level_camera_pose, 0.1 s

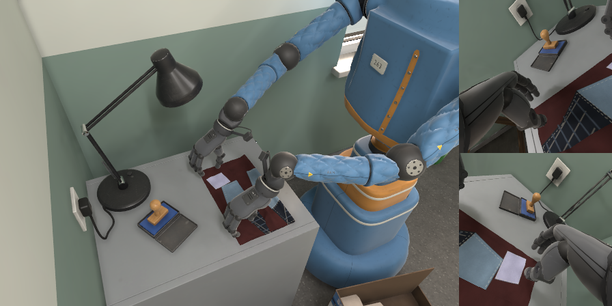R -62 771 729, 1 100 0, -90 1 -43, 42, tips 17 17 124, 26 76 125, 6 76 125, -15 76 121. L 39 772 523, 1 100 0, 90 -1 43, 42, tips 17 -17 124, 26 -76 125, 6 -76 124, -15 -77 121. Camera 824, 0 69 72, 100 -1 0
R484693432501600500410501457042t500500500i500500500m500500500r500500500 L510693381501600500590499543042t500500500i500500500m500500500r500500500

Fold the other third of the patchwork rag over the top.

R483693432501600500410500457042 L508693380501600500590499543042i500499500
